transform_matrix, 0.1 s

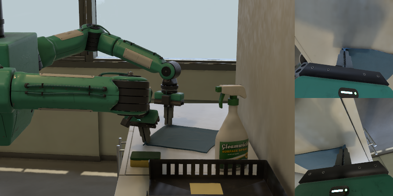R 500 241 25, 14 38 -92, -94 35 0, 3. L 582 462 23, -3 -7 -100, 93 -36 0, 4. Camera 555 -1434 574, -3 97 -23, 100 3 -1
right matrix: -0.320 -0.936 0.143 0.500 -0.858 0.351 0.376 0.241 -0.402 -0.002 -0.916 0.025; gripper: 0.003
left matrix: 0.358 0.933 -0.029 0.582 0.931 -0.359 -0.067 0.462 -0.073 -0.003 -0.997 0.023; gripper: 0.004

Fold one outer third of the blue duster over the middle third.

right matrix: -0.330 -0.936 0.121 0.496 -0.854 0.351 0.385 0.240 -0.402 0.024 -0.915 0.038; gripper: 0.000
left matrix: 0.357 0.933 -0.054 0.579 0.931 -0.359 -0.057 0.460 -0.073 -0.029 -0.997 0.036; gripper: 0.000
